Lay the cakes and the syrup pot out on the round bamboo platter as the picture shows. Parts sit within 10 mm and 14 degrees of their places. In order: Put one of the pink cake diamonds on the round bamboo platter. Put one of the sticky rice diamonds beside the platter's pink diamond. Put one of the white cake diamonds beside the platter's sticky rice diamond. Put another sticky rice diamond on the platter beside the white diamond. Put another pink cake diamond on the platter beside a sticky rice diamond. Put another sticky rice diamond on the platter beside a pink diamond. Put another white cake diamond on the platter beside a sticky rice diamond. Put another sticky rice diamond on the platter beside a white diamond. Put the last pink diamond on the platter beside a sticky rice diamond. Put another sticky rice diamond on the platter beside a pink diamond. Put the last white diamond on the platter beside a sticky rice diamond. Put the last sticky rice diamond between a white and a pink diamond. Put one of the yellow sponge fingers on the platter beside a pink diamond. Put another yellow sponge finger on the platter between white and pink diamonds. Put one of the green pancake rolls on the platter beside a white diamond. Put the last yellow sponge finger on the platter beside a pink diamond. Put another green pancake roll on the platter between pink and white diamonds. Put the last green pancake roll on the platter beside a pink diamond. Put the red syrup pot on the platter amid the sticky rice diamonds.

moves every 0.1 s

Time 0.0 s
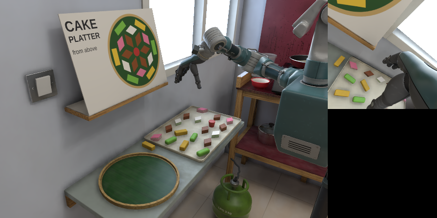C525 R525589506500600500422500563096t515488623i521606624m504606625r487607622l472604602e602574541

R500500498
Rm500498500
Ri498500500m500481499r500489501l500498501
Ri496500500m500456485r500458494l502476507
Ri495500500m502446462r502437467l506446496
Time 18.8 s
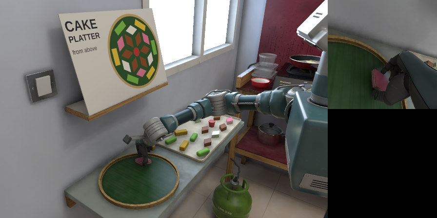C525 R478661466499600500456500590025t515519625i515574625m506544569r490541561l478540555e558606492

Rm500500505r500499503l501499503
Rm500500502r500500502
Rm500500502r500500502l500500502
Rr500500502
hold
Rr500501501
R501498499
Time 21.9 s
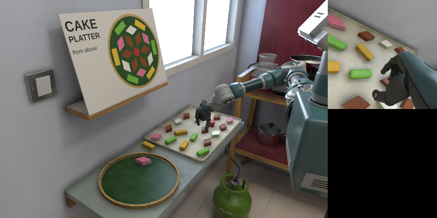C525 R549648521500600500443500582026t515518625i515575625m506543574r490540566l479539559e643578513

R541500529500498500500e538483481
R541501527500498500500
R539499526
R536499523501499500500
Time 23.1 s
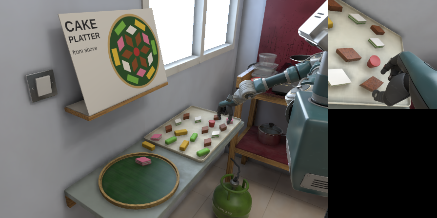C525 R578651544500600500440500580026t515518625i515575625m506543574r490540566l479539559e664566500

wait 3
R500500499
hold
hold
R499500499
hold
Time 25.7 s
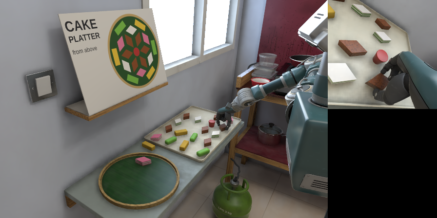C525 R578661544500600500439500579022t515521625i515574625m506544574r490540566l479539559e661569503

Rt500505500i500495500
Ri500495500
Rt500502500i500494500
Rt501504499i501496499r500500499
Rt501506498i501494498m500500497r500500497l500500498
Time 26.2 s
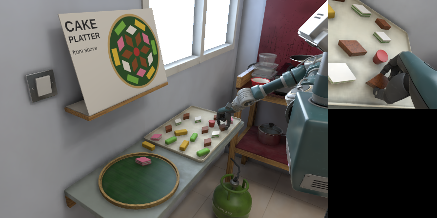C525 R578661544500600500439500579018t515523625i515570626m506544574r490540566l479539559e661569503

Ri501495499
Rt500508499i500493499m500500497r500500497l501500497
Rt500507499m500500497r500500497
Rm500500497l501501498
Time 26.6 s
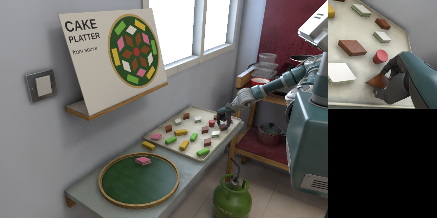C525 R578661544500600500439500579017t515525624i515569625m506544570r491540562l479539556e661569503

R500499499
R500496499m500500497r499501498l500501498
R500492499
R499487499
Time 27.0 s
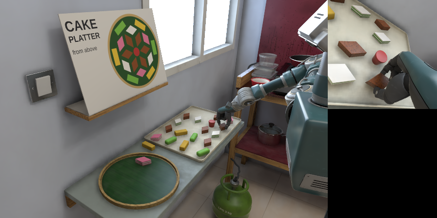C525 R578660544500600500439500579017t515525624i515569625m507544567r490541560l479540554e661569502

R499483499
R496482497
R493484493
R487487488500499499500
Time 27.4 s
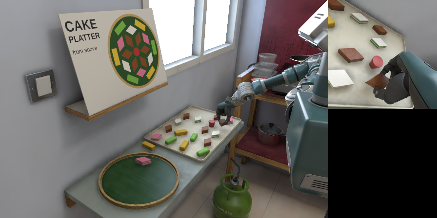C525 R576653543500600500439500579017t515525624i515569625m507544566r490541559l479540554e663567501

R481490483500497499500
R474492478500495500500
R468494472500494500500
R462497468500493500500
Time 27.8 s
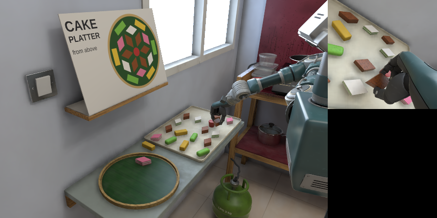C525 R566649534501600500434500575017t515525624i515569625m507544566r490541559l479540554e659569504

R458499465500492500500
R457500465500491500500
R458500467500491500500
R460500469500490500500
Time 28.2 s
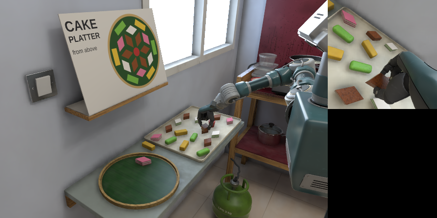C525 R550649521501600500426500567017t515525624i515569625m507544566r490541559l479540554e646576511

R462499470500489501500
R462498470500489501500
R462498468500489500500
R461500467500488500500e462515508
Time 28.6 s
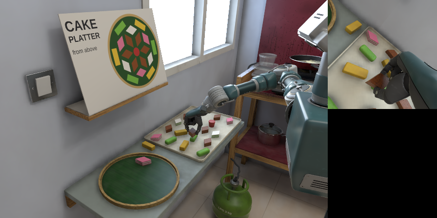C525 R532649506501600500415500553017t515525624i515569625m507544566r490541559l479540554e632585516

R461501467500488500500e460514506
R460500466500489501500e459514504
R459500466500489501500
R460498468500489501500
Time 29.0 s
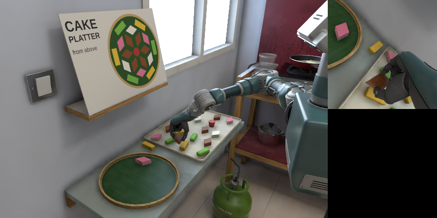C525 R517650494500600500408500539017t515525624i515569625m507544566r490541559l479540554e613591517

R460498468500489500500
R461498468500489500500
R461498467500490501500
R461498467500491501500
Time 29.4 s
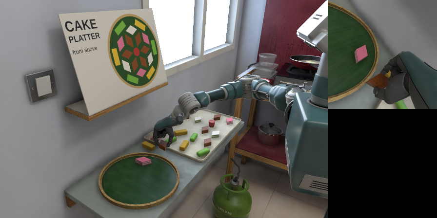C525 R500649480501600500403501524017t515525624i515569625m507544566r490541559l479540554e594596514

R461498466500492500500
R462499468501492500500
R464501470501493501500
R469503473500495501500
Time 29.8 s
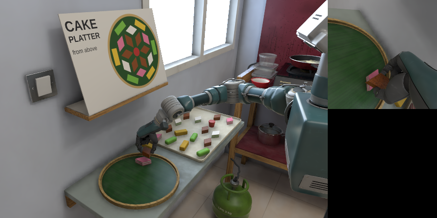C525 R481649464501600501401501510017t515525624i515569625m507544566r490541559l479540554e575598507

R475505477500497501500
R481507483
R486509488
R492508493
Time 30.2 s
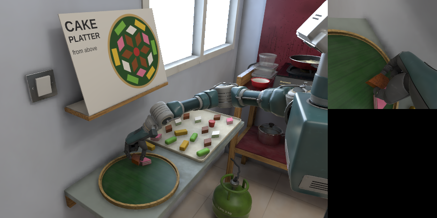C525 R472653457500600501400500508017t515525624i515569625m507544566r490541559l479540554e566601501

R497506497
hold
R500501499
hold
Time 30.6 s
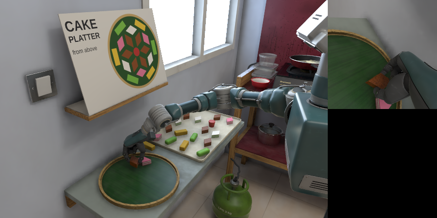C525 R471654456500600500400500508017t515525624i515569625m507544566r490541559l479540554e565602500

Rt499506499i501493499r500501499
R501499499
hold
R502499499
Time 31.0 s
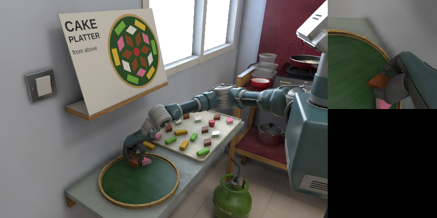C525 R471654456500600500400500508017t514525624i515569626m506544566r490542559l479540554e565602500

R502499499
hold
hold
R500500499
R500502499
